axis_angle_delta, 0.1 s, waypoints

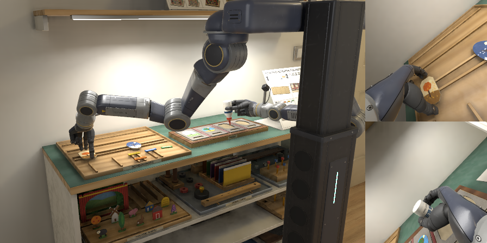R 491 -148 958, 65 75 -14, 76 -65 0, 33, tips 15 22 125, 23 70 125, 6 70 125, -10 42 57, -22 41 53. L 518 506 872, 0 -1 -100, -100 0 0, 86, tips 15 4 125, 24 -97 126, 6 -97 125, -10 -40 66, -21 -39 60. Base. Camera -711 851 1337, 82 -51 -28, -53 -85 -1

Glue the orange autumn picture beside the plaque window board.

right position: -0.1 0.0 -0.7; gripper: 1.8; thumb: 0.1 0.7 -0.1; index: -0.1 -0.5 0.0; middle: 0.0 -0.4 -0.1; ring: 0.0 0.0 0.0; little: 0.0 0.0 0.0
left position: 0.0 0.0 -0.7; rotation: 0.62 -0.30 0.72 1.0; gripper: 8.6; thumb: 0.0 -0.1 0.0; index: 0.0 0.0 0.0; middle: 0.0 0.0 0.0; ring: 0.0 0.0 0.0; little: 0.0 0.0 0.0
base: 0.1 0.0 0.0
